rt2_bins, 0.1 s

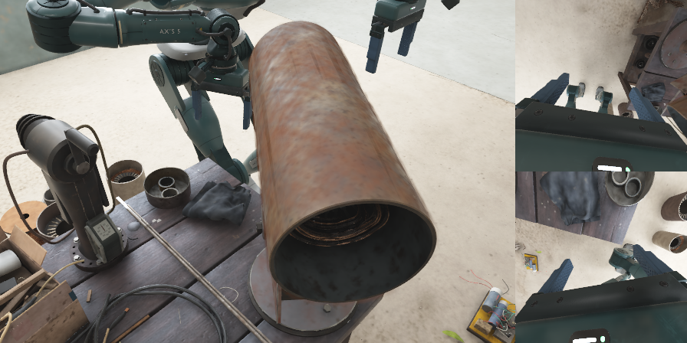R 305 -266 157, 5 -9 -99, -88 -47 0, 110. L 547 -11 313, 0 0 -100, 0 -100 0, 110. Camera 920 -744 668, -54 53 -66, 69 73 2

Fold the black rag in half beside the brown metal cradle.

1 128 128 128 128 128 128 0 128 128 128 128 128 128 0
